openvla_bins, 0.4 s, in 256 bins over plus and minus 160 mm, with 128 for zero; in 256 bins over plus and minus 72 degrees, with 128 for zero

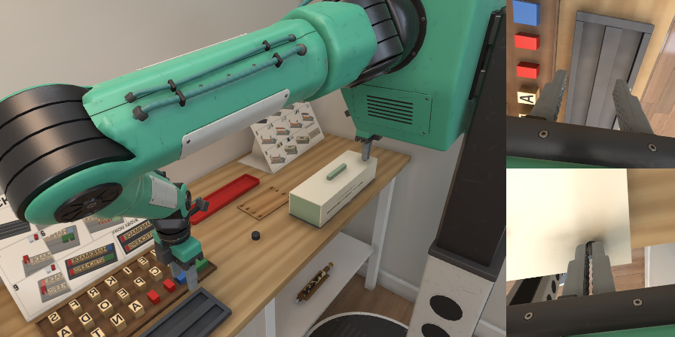R 408 -46 1230, 4 87 49, 67 -39 63, 5. L -154 245 762, 5 87 49, 73 29 -61, 50. Base. Camera 694, -5 -87 -49

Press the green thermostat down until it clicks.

128 133 130 128 128 128 0 128 128 128 128 128 128 115 128 128 128
